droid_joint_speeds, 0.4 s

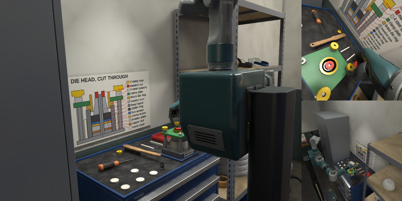R joints 89 85 -95 101 93 -48 -9, 512 -384 159, 0 -2 -100, 92 40 -1, 11, tips 12 29 124, 16 66 125, 6 45 63, -10 43 55, -22 42 50. Torso joints 850. Base. Camera -296 634 496, 69 -70 -16, -72 -70 -4

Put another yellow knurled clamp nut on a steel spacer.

[-0.06, -0.09, 0.06, 0.41, -1.36, -0.56, 2.43, 1.00, 0.000, 0.000, 0.000, 0.000, 0.000, 0.000, 0.000, 0.000, 0.000, 0.000, 0.000, 0.000, 0.000, 0.000, 0.000, 0.000, 0.000, 0.000, 0.000]
